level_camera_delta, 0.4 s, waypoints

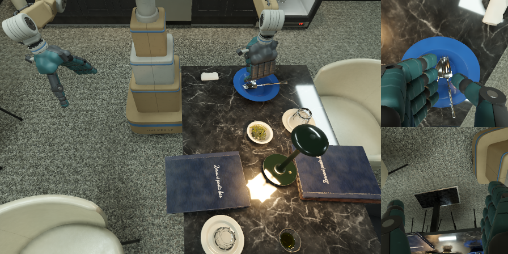R -471 737 643, 30 95 -8, 22 1 97, 156, tips 0 -96 181, 43 93 184, 14 93 184, -14 93 184, -43 93 184. L 310 769 766, 0 100 1, -34 -1 94, 26, tips 0 27 180, 43 -24 184, 14 -24 184, -14 -24 184, -43 -24 184. Camera 1630, 2 86 51, 100 -2 0

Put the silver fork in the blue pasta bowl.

R500500500t500500500i500500500m500500500r500500500l500500500 L501492500500500500499t500500500i500500500m500500500r500500500l500500500
